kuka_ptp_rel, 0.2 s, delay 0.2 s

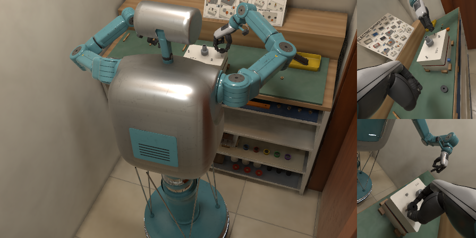R joints 89 28 -70 78 107 -79 -53, 531 -79 962, 0 1 -100, -17 99 1, 11, tips 16 28 124, 15 65 125, 6 45 62. L joints 61 58 -39 116 76 -76 5, 497 234 964, 0 0 -100, -74 67 0, 0, tips 21 -44 80, 17 -48 125, 7 -43 75. Torso joints 251. Base. Camera -765 -413 1984, 60 29 -74, 32 -94 -10

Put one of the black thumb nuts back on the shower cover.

R: PTP_REL {A1 -0.12, A2 -0.34, A3 -0.18, A4 -0.21, A5 -0.31, A6 0.11, A7 0.06}
R: GRIP(0.0)
